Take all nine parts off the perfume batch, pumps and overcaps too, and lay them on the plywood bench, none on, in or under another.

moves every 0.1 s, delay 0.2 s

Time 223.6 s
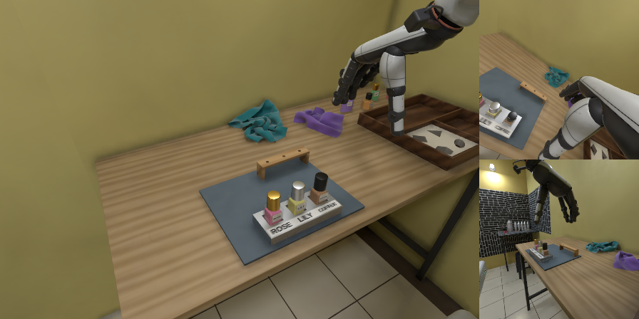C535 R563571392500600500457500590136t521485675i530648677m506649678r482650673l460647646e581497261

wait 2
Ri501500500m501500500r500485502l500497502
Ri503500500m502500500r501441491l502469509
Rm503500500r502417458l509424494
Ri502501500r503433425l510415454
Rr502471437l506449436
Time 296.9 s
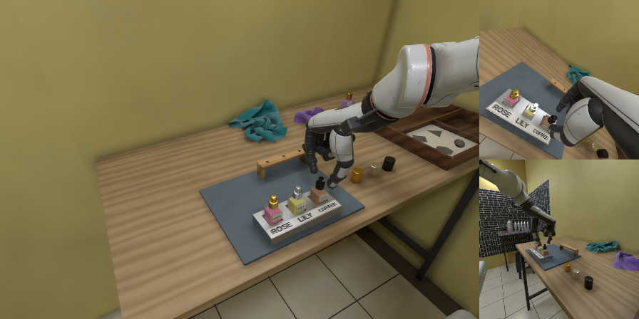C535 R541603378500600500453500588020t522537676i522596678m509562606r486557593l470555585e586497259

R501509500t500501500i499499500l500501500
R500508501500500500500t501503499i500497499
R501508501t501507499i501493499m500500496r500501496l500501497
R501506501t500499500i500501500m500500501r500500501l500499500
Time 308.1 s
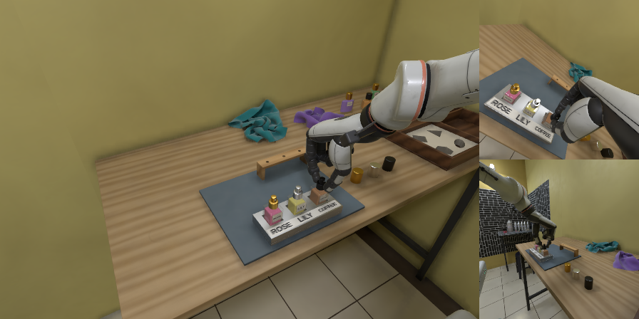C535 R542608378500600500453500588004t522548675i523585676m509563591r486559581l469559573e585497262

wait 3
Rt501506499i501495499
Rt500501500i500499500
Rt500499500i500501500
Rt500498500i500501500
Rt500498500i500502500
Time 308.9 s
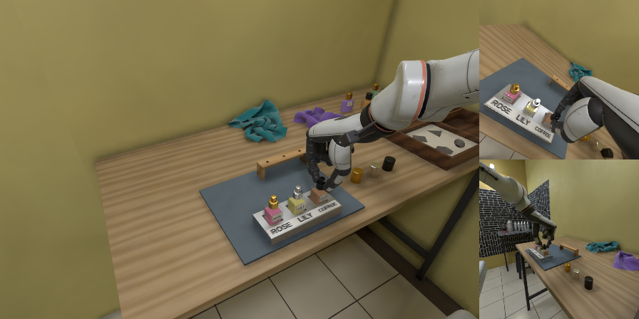C535 R542608378500600500453500588006t521547675i523586677m509563589r486560580l469559572e585497262

Rt500497500i500502500
Rt500491500i499508500m500498504r500498503l500499502
Rt500491501i499509501m500498510r500499505l501497508
Rt500492501m500501508r500499505l501498505
Rm500500504r500499509l502497505
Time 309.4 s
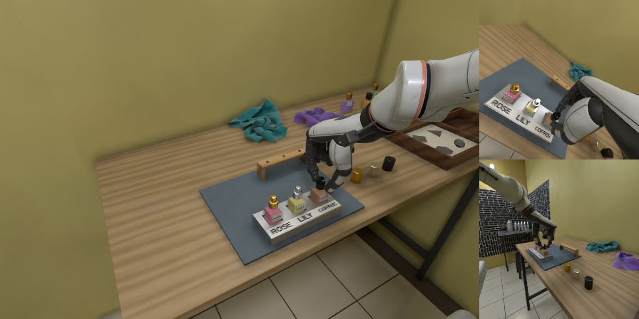C535 R542608378500600500453500588013t521543675i522591677m509563590r486560581l469559573e585497262

Ri499501500m500500503l501498504
Rm500500503r500499506l501498504
Ri500501500m500502505
Rm500500503r500500502l500501502
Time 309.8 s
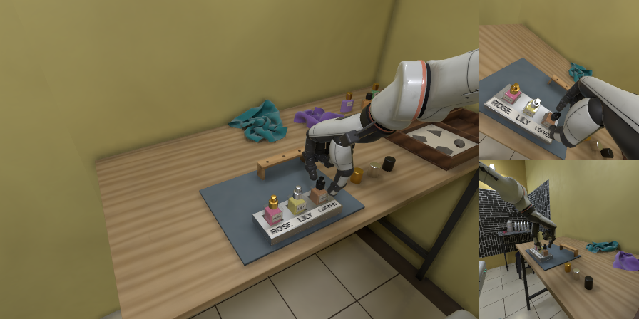C535 R542608378500600500453500588023t521535676i522598678m509562599r486558591l470555581e585497262

Rm500500503
R500499500t500498500i500501500m500500502l500501502
R500496500m499500502
R500493499t500496500i499503500
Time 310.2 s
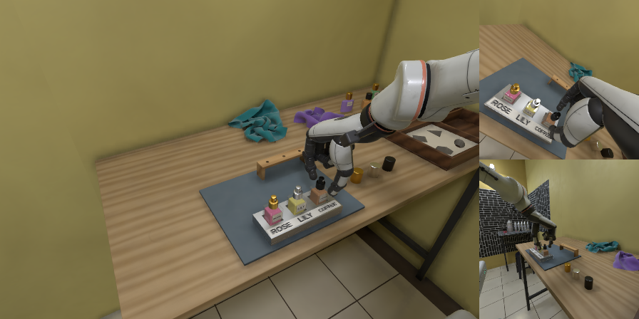C535 R542608378500600500453500588024t521535676i522599678m509562603r486557594l470555584e585497262

R500491499501500500500m500500501
R500489499t501496500i500504500
R500488499t500497500i500503500
R500490500t500497500i500503500
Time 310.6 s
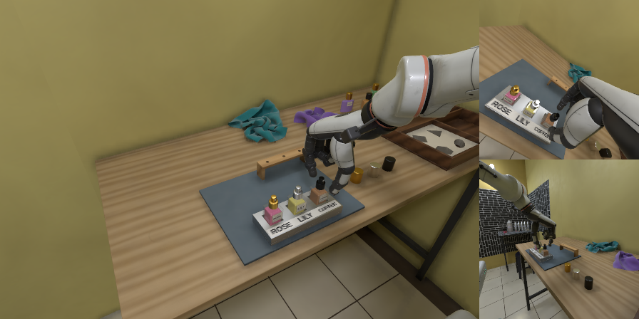C535 R542606378500600500453500588029t521531676i521602678m509562605r486557594l470555585e586497260

R500493500
hold
R501498500
R501499500
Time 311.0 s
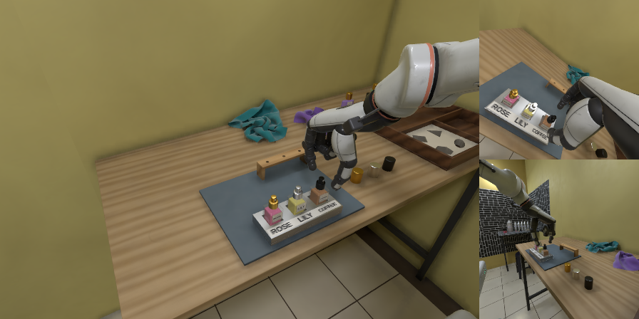C535 R542602378500600501453500588035t521528676i521606678m509562605r486557594l470555585e587498258

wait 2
R500500500t500499501i500502501m500500501
Rt500491502i501512502m499502509
Rt500476502i505523502m498515544
Rt501468500i509534499m498553566
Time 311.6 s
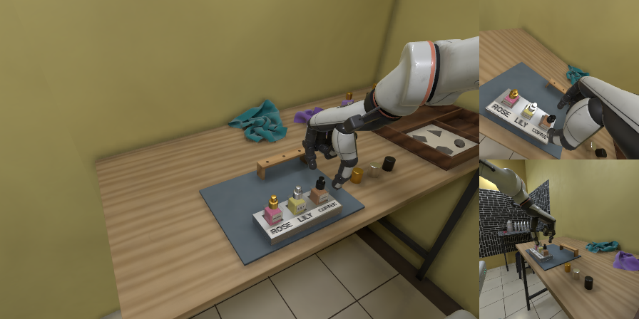C535 R542601378500600500453500588036t521527677i521607678m509562606r486557594l470555585e587498258

Rt501469497i507524498m500572556
Rt500480496i507516496m502565524
Ri504507498m502536503
Rm501516499
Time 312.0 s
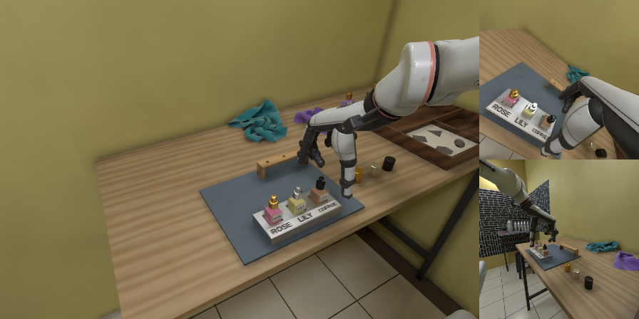C535 R542601378500600500452500588112t522493678i530642679m507612675r486557594l470555585e587498258

hold
Rt500509502i500493501m500496500
Rt500515502i500488501m500488500
R500501500t500516501i500487500m500488500
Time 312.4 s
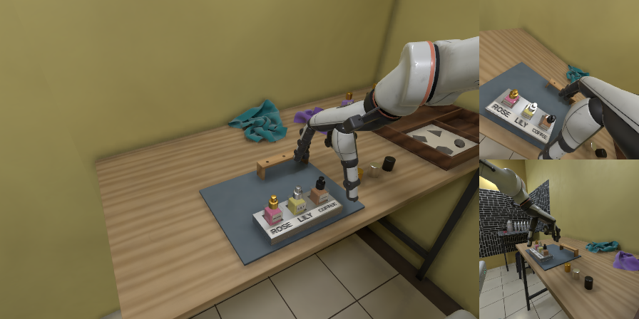C535 R542601378500600500453500588136t521484675i533649677m509649678r486557594l470555585e587498258

R500502500t500511500i500489500m500488500
R500502500t500510500i500488500m500488500
R501502500t500513500i500487500m500488500
R501502499t500512500i500488500m500488500
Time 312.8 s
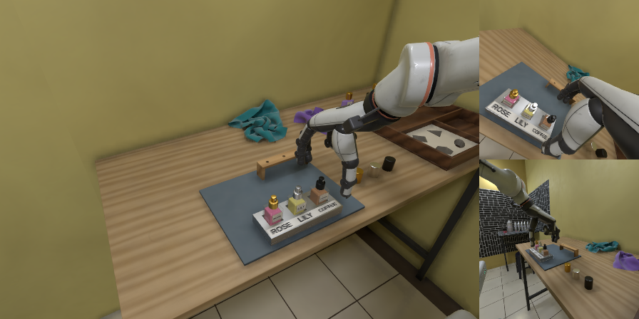C535 R542602378500600500453500588110t521502677i533633678m509635678r486557594l470555585e587498258

R501502500t500510500i500488500m500488500
R500502500500500501500t500509500i500488500m500488500
R500502500t500509500i500488500m500488500
R500502500t500509500i500488500m500488500
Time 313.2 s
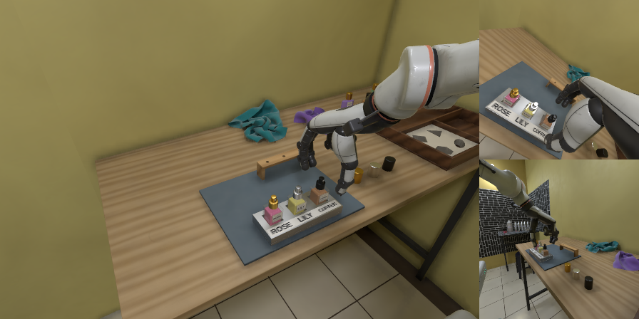C535 R542603378500600500452500588080t521516677i533616678m509618678r486557594l470555585e586498258

R500502500t500509500i500488500m500488500
R501502500t500510500i500494500m500488500
R501502500t500510500i500495500m500495500
R500502500t500500499i500499500
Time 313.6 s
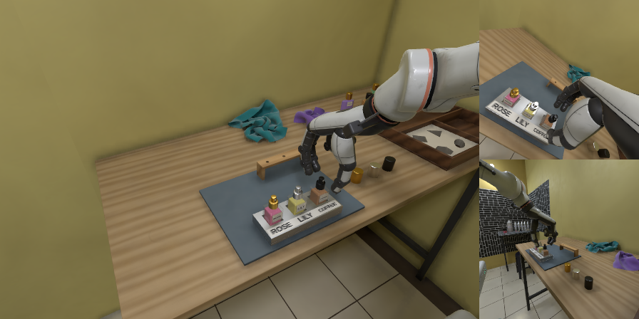C535 R542604378499600500453500588052t521527677i533600678m509602678r486557594l470555585e586497259

R500502500t500504499i500494499m500497499r500500498l501500499
Rt500502500i500498500m500498500r500499500l501500500
R501502500
R500502500i501500500m500499500r500500501
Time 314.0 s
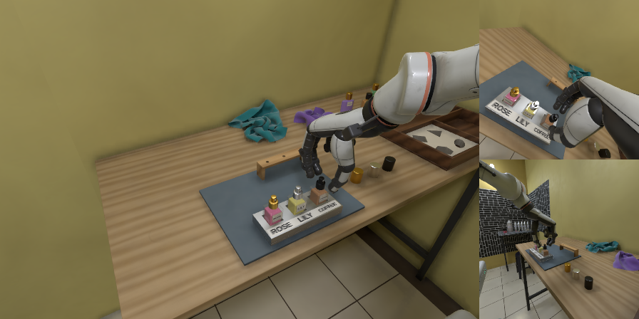C535 R542605378499600500452499588041t521534676i533595678m509596678r486557594l470555585e586497260

R500502500t500508498i500496499m500495498r500501497l500500498
R500502500t500502500i500501500m501500500r500501500l500500499
Rm500501501r500500501l500500501
R500502500i500502501l500500501
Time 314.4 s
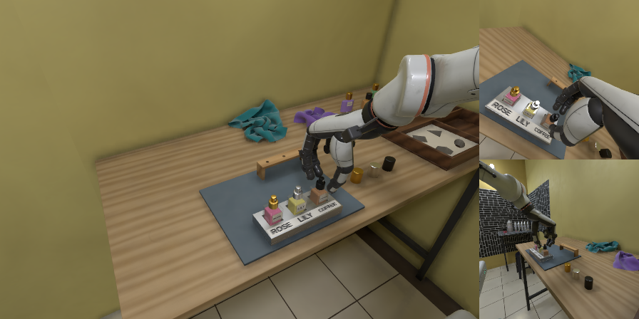C535 R542606378499600500453499588033t522539676i534593678m509593677r486557593l470555584e586497260

R500502500m500501500
R500502500
R501502499499501500500
R501502499
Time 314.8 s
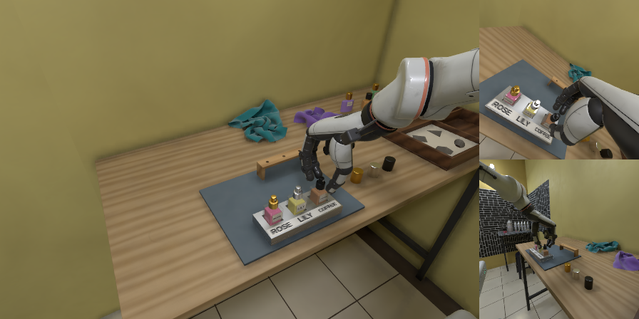C535 R542607378499600500452499588034t521539677i534594678m509594678r486557594l470555585e586497261

R501502499
R500502500
R500502500
hold
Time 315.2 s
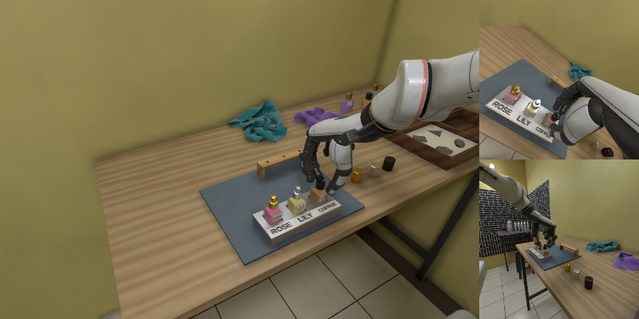C535 R542608377499600499453500588034t521539677i533594678m509595678r486557594l470555585e586497261

hold
Rt500501500i500498500
Rt500505500i500494500m500495500
Rt500505500i500494500
Rt500505500i500494500m500495500
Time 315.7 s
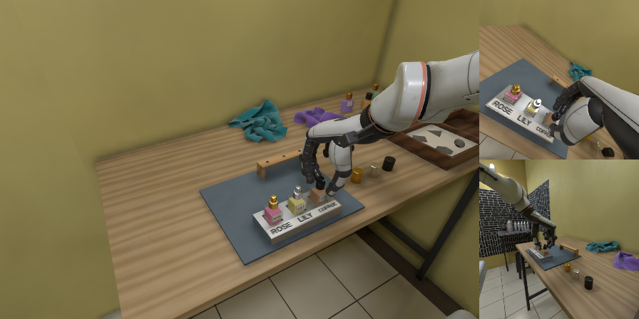C535 R542608377499600499453500588034t521539677i534594678m509595678r486557594l470555585e586497262

Rt500504500i500494500m500495500
Rt500504500i500494500m500495500
Rt500504500i500493499m500495500
Rt500504500i500499499m500495500
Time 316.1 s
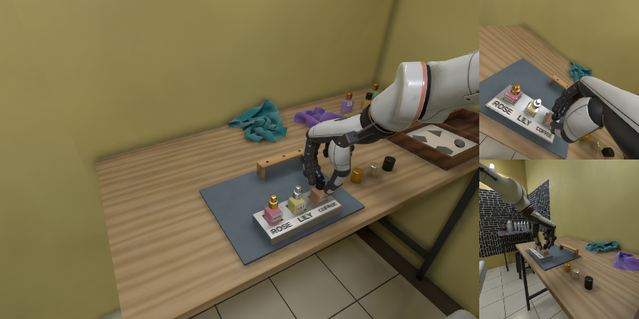C535 R542608378499600499453500588021t522545677i534586679m509588678r486557594l470555585e586497262

Rt499500500m500495500
Rm500498500
Rt501514496i498491498m499495497r500500498l501500498
Rt503524492i498487496m499491495r500500496l501501496
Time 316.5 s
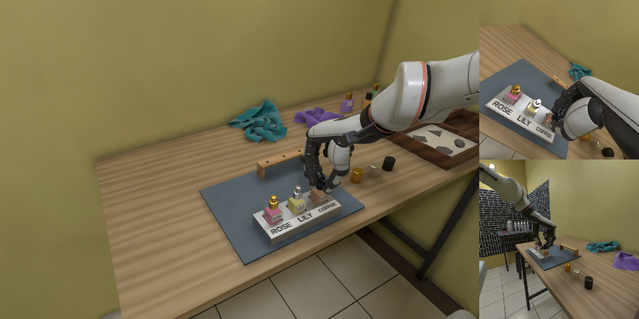C535 R542608378499600499453500588014t521548677i534584678m509582678r486557594l470555585e586497261

Rt503525492i498487496m499490495r500500496
Ri498487495m500490495r500500496l501501496
Rr500500496l501501497
Rr500500496l501501497
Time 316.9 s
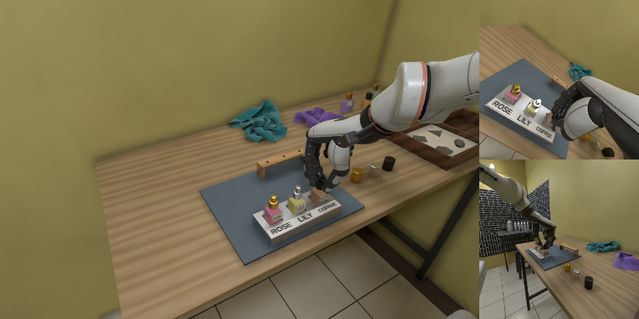C535 R542609378499600499453500588010t521551676i534582678m508581677r486557590l470556581e586497262

Rr500501496l500501497
hold
Rr499501496l500501497
hold
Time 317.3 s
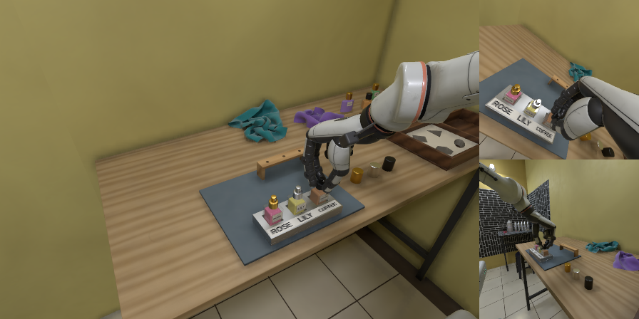C535 R542608378499600499453500588009t521551676i535582678m509581677r486557585l470558577e586497262

R501499500500498500500r499501497l500501497
R501499500500494500500
R501500500500492500500r500502498
R501500500500492501500t503524491i496486495m499490495l500500499
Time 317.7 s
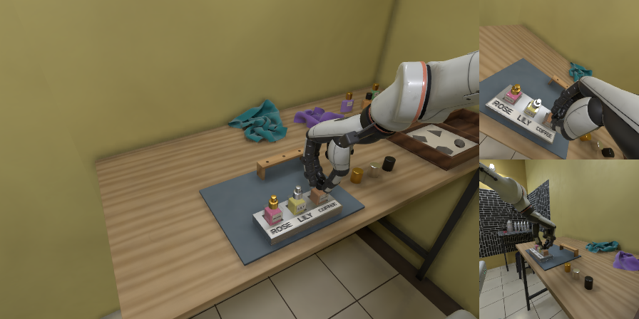C535 R542608378499600500452500588009t521551676i535582678m509581677r486558582l469559574e585497262

R501499500500492501500t503527489i496484494m499488494r500502499
R500499500500492500500t503530488i496482493m499487494
R500499500500493500500t501523492i497484495m500491496r500502499
R501499500500492500500t500521493i497485495
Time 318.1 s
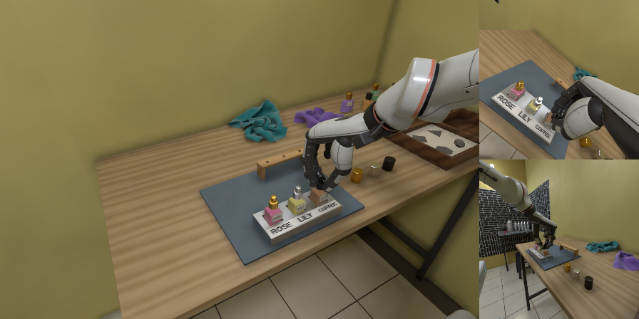C535 R542608378499600500442500581009t523551676i534583678m508581677r486560580l469559572e584497263

R501499500500492500500t500521492
R500500499499492500500i496484494
R500500499499492500500t499525491i496482494m499491496r499500500
R501500500500492500500t499528489i496481492m499490495
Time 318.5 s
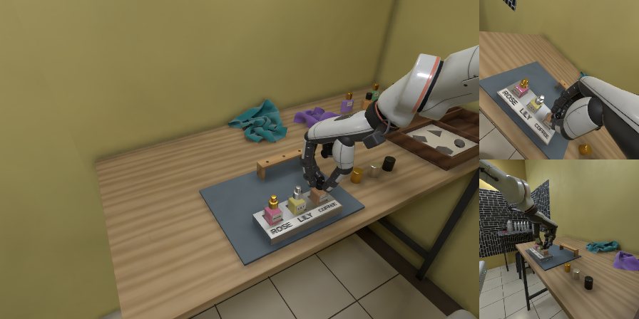C535 R542608378499600500433499574009t524551676i535583679m509580677r486562579l469559572e583496266

R501500500500492500500t499531487i495479491m500489494
R500499499500492500500
R500499499500492500500t497527490i496481493m500490496
R500499500499492501500t497530488i496478492m500489495
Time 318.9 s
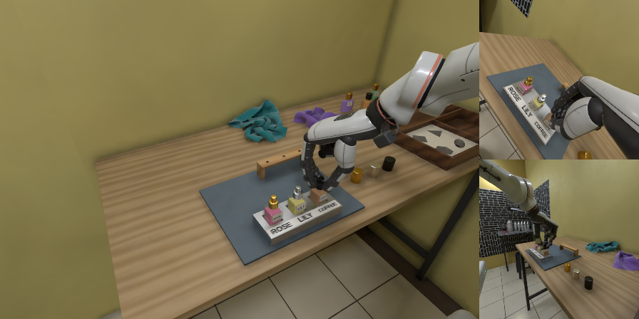C535 R542608378499600500425500566007t525552676i535583678m508579676r485561579l469559572e583496269

R500499500499492501500t496530488
R500499500499492500500
R500499499500492500500t495530488
R500499499500492500500
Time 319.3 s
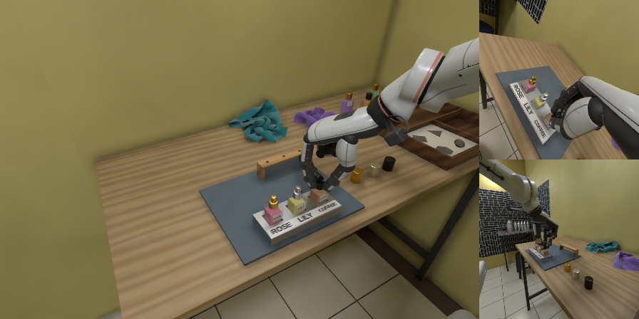C535 R542608378499600500417499556007t526552676i536583679m508579677r485561579l469559572e582496272

R500499500499492500500
R500500500499492500500
R501500499500491500500
R501499499500492500500t496526489i495482492m500490495
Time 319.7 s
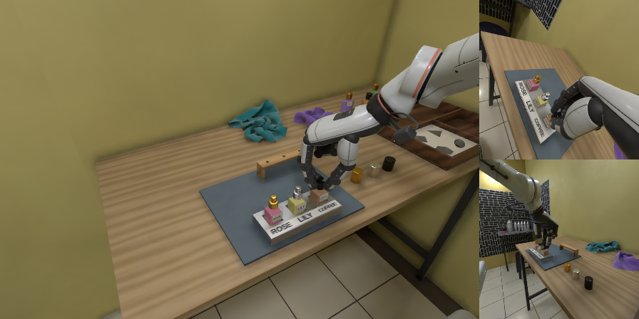C535 R542608378499600500411500546007t525552676i536582679m508579677r485561579l469559572e582495276

R501499499499492500500t495520492i495485494m500493496r500500499
R501499500499492500500t497520493m500491496
R501500500499494500500t500520493i496487495
Rt503521493
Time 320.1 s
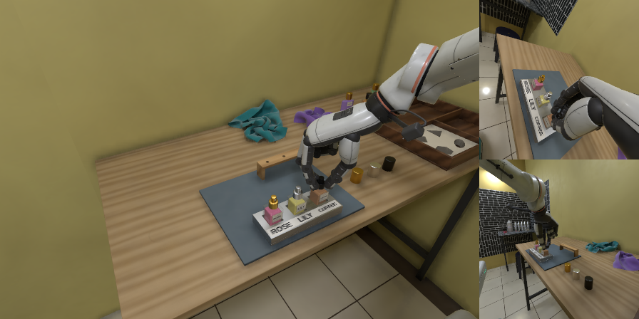C535 R542608378500600500406500535008t519552676i535581678m508582677r485561579l469559572e581495279

hold
hold
R500499499500496500500t504521493
R500498499500491500500
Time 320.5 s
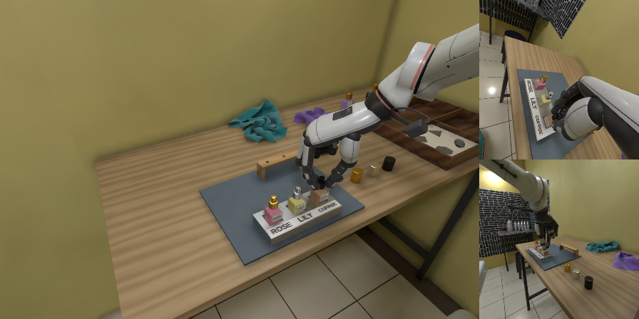C535 R542608378500600499404500530009t518551676i534580678m509582678r485561579l469559572e581496282

R500499500500489500500
R500499500500490500500t504523492i497486495m500489496
R500499500500490500500t504527490i496485494m500488495
R501499500500489500500t504525491
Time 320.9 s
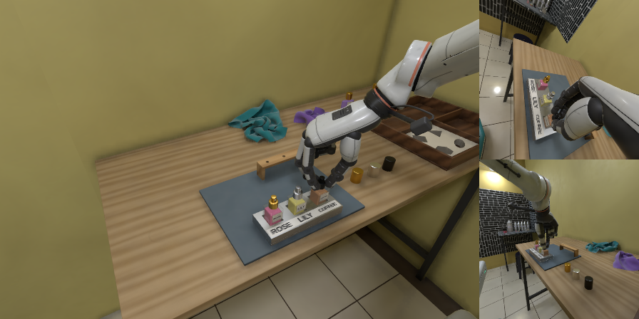C535 R542608378500600500402500519009t519551676i534580678m509582677r485561579l469559572e581496285

R500499499499489500500t504527490i496484494
R500499499499490500500t505530489i496482493m499486494
R500499499499490500500t505532487i496481492m499486493
R500499500500490500500
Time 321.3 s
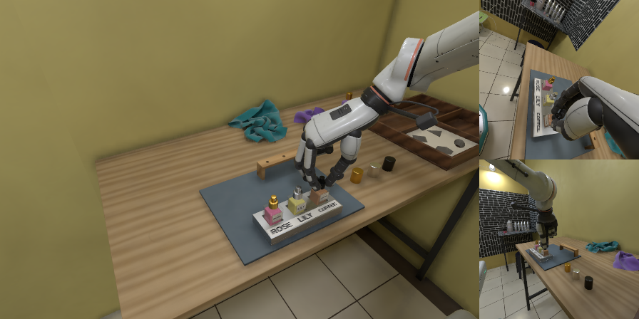C535 R542608378500600500400500503009t519551676i534581678m509582678r485561579l469559572e581496290

R500499500500490500500t505528489i496483493m499487494
R500499499500489500500t505527490m499488494
R501499499499489500500t505528489m500487494
R501499500499490500500t505531487i496481492m500486493
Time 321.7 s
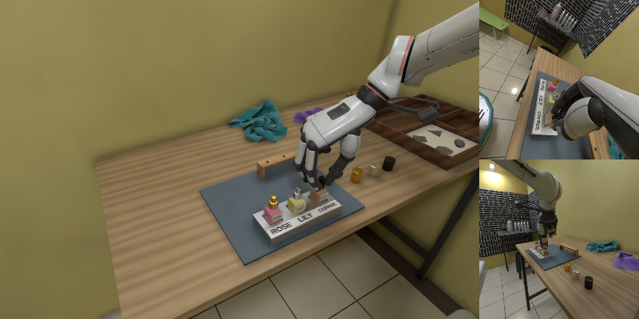C535 R542608378500600500401500488008t520551676i534581678m509581678r485561579l469559572e580497294

R500499500499490500500
R500499500500490500500
R501499500500490500500t504527490i496482493m499488495
R501499499500490500500t504530488i496480492m499486494
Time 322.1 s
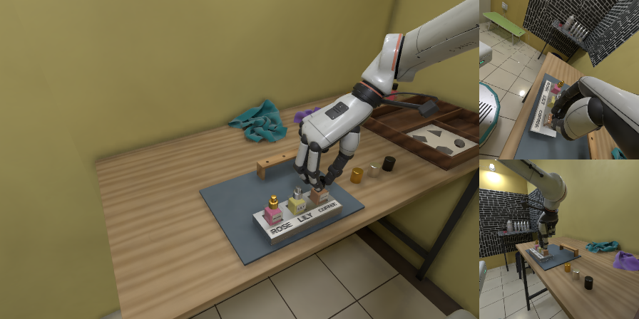C535 R542608378499600500404499472008t521551676i534581678m509581677r485561579l469559572e580498299

R500499499500489500500t504527490i496482493m500488495
R500499500499489500500t504526490
R500499500499490499500t503523492i496484494m500490495
R500499500500490499500t504526491i496482493m500489495
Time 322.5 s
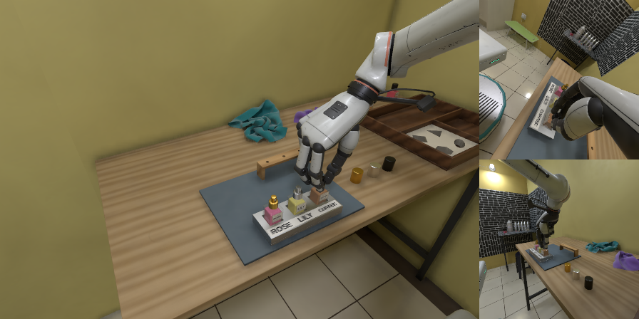C535 R542607378499600501410499457008t521551676i534581678m508581677r485561579l469559572e579499303

R501499499500490500500t504525491i496483493
R501498499500491500500t504527490i496482493
R500499500499494500500t504530488i496481492m499488494
Rt504529489
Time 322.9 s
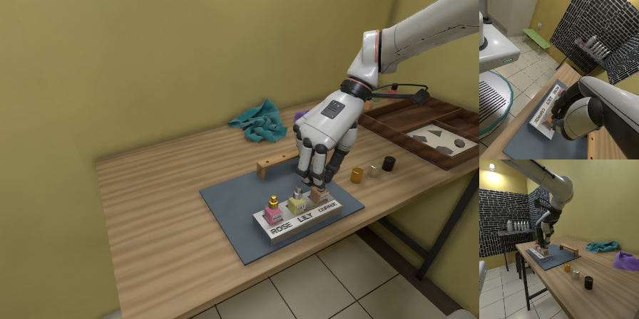C535 R542607378499600500418500443009t521551676i534582678m509581677r485561579l469559572e578501307

Rt503521493i497484494m499492496
hold
hold
hold
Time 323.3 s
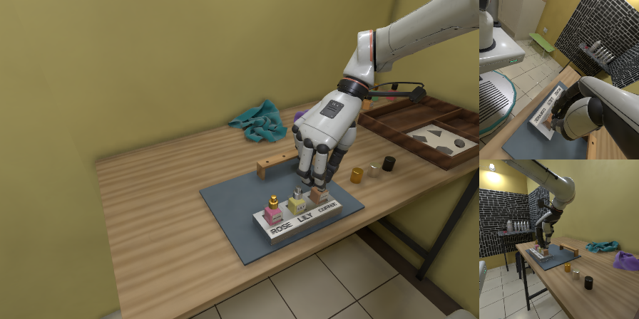C535 R542607378499600499421499439009t521551676i534581678m508581677r485561579l469559572e578501309

R501498498
hold
hold
hold
R500500499
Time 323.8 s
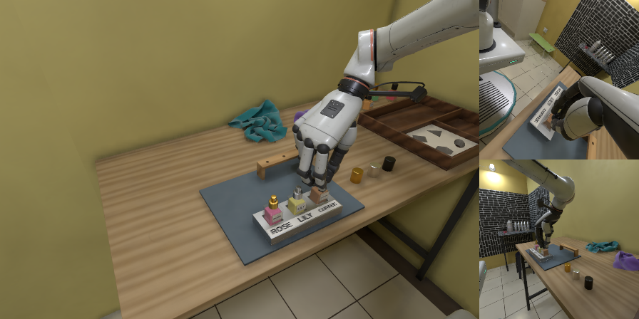C535 R542607378500600499421499439009t521550676i534581678m508580677r485561579l469559572e578501308

R500501500
R500502500
R501502500
R501502500
hold
